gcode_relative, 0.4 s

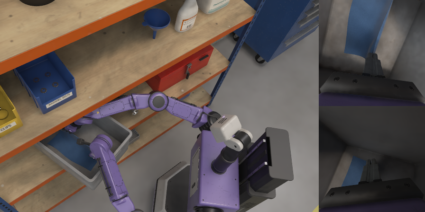R 790 -158 67, 62 -1 -78, -2 -100 0, 2. L 591 -58 76, 18 -24 -95, -31 -93 18, 2. Camera 406 487 1475, -5 -52 -85, -99 -11 13

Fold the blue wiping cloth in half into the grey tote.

T1 G91 G1 X-7.7 Y-19.4 Z-16.1 A2.9 B5.1 C-5.6 S3.3
T2 G91 G1 X-8.4 Y-18.1 Z-13.9 A-0.2 B0.4 C-0.9 S3.4
